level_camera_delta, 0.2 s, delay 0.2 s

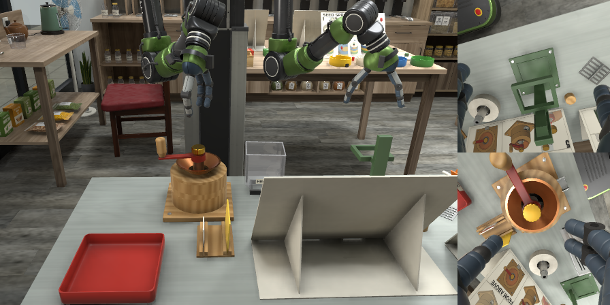R -78 324 963, 0 100 0, 35 0 94, 66, tips 0 -42 145, 12 41 146, -12 41 146. L 423 337 1080, 0 100 0, 95 0 -30, 126, tips 0 75 145, 12 -74 147, -12 -74 147. Base. Camera 1356, 1 43 90, 100 -1 0

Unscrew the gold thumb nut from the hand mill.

R500529500t500500500i500500500m500500500 L500529500 B500500500
